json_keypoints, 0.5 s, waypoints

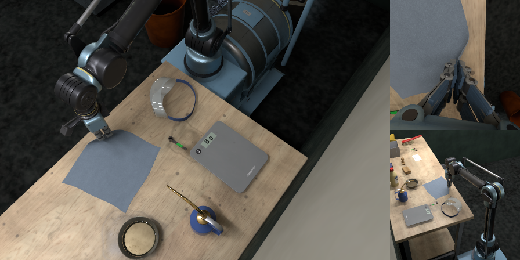R 885 66 954, 0 0 -100, -34 -94 0, 2. Camera 1010 558 1858, -33 -26 -91, -63 77 0
{"arm": {"points": [884.6, 65.8, 1073.6, 888.4, 76.8, 953.6, 880.9, 55.7, 953.5]}}

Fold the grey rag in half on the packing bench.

{"arm": {"points": [893.8, 107.0, 1077.4, 895.0, 117.6, 957.5, 892.3, 97.8, 957.3]}}
